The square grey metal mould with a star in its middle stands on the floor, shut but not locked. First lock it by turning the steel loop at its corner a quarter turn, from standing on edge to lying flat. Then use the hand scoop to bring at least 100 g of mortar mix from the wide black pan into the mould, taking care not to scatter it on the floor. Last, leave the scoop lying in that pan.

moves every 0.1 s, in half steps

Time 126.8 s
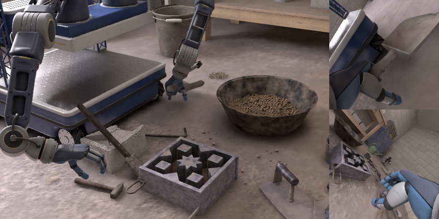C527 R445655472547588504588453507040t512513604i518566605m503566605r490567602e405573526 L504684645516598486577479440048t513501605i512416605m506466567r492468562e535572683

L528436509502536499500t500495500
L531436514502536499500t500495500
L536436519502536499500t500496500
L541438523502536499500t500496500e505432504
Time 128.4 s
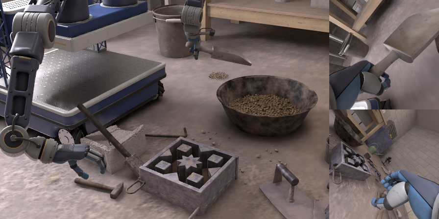C527 R445655472547588504588453507040t512513604i518566605m503566605r490567602e405573526 L525650673492599486480484403000t515459597i514449606m506468565r492470561e534529690

L520492546505538501500t502479492i504526483m500498493r500497493e491482517
L526492545504538500500t501485495i503520488
L531492542504540500500t501493497i502513494
L535490542505540501500t500501500i501505498
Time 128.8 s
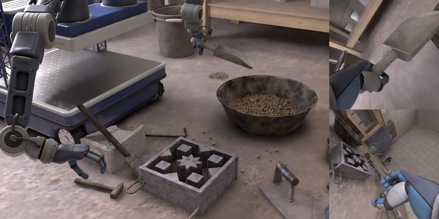C527 R444655472547588504588453507040t512513604i518566605m503566605r490567602e405573526 L530650683487599492453487412000t515454598i514450604m505468565r492470561e532525693

L543490540505538501500t498509503i499497501
L546490536504538500500t498511504i499495501
L551490533504540500500i499496501e489482513
L556488530505540501500t500499500i500504499r500497493e490484510
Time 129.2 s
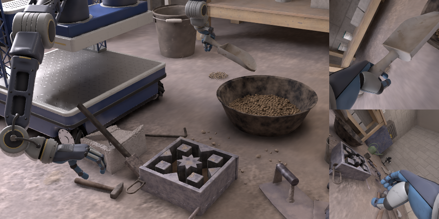C527 R445655472547588504588453507040t512513604i518566605m503566605r490567602e405573526 L540648691484599501430489429000t513463601i513444605m506469565r492470560e530520694

L561488525504538502500t502484493i502518493
L565488521503538501500t504474485i505528486
L569490516503538501500
L572488514504538500500t502487492i503515493m500498494
